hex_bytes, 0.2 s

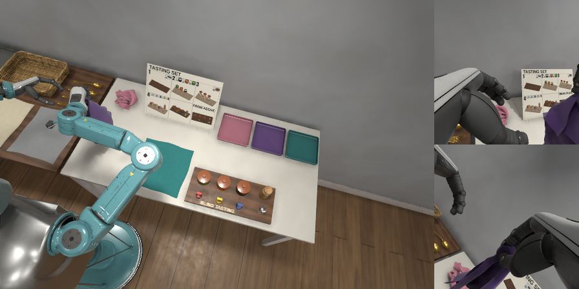R -454 831 602, -6 89 46, -11 -46 88, 0, tips 15 47 121, 21 57 125, 4 56 123. L -598 861 640, 77 63 -11, -20 7 -98, 60, tips 15 -9 124, 21 -84 126, 4 -84 126. Base. Camera 2051, 9 89 46, 100 -10 0

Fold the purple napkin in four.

8057F47DF98181E87EFFF80080080080080080080080080076189685A83893578253A7FF81D8008007E08008007E1800800800800
